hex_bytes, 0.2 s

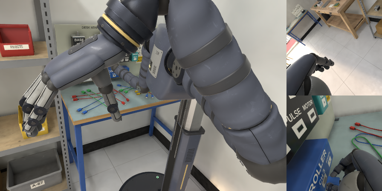R -137 596 1500, -35 67 65, 91 6 42, 3, tips 15 34 123, 16 59 124, 6 45 62, -10 44 55, -22 42 50. L -86 175 246, 0 100 0, 97 0 22, 96, tips 15 12 123, 21 -106 124, 4 -106 125, -13 -107 122, -28 -104 102. Base. Camera 666, 4 46 89, 100 -9 0

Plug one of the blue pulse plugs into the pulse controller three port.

8207F581E7D380382BFFF800800800800800800800800800800800800800800800800800800800800800000800800800800800800800800800800800800800800800800800800
